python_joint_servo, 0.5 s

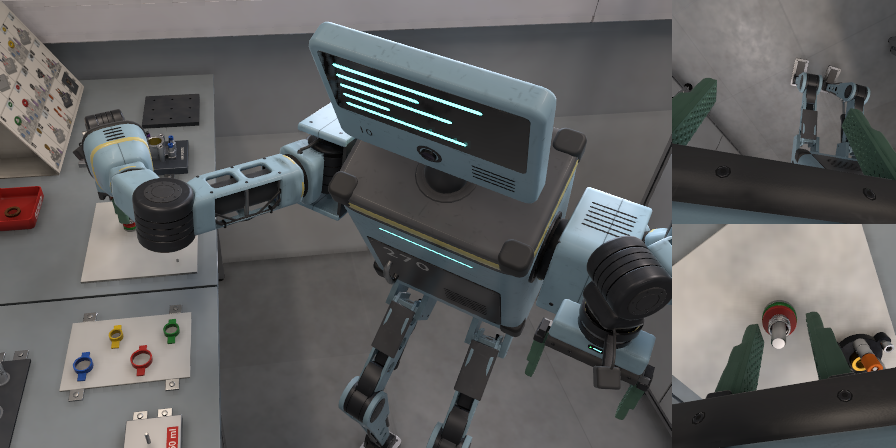R joints 125 16 90 105 85 87 125, 246 -651 49, -1 0 -100, -92 -40 1, 38. L joints 31 128 30 129 -43 85 -133, 319 292 244, 0 0 -100, 0 -100 0, 110. Torso joints 367. Base. Camera 909 260 951, -65 -38 -66, -53 85 3
right.servo_j([2.189, 0.282, 1.564, 1.833, 1.479, 1.526, 2.190])
right.gripper.move(0.038)
left.servo_j([0.534, 2.237, 0.516, 2.254, -0.749, 1.488, -2.315])
left.gripper.move(0.110)
torso.move(0.367)
base.move(0.000, 0.000, 0.000)

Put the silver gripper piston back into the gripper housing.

right.servo_j([2.190, 0.284, 1.563, 1.833, 1.478, 1.527, 2.189])
right.gripper.move(0.000)
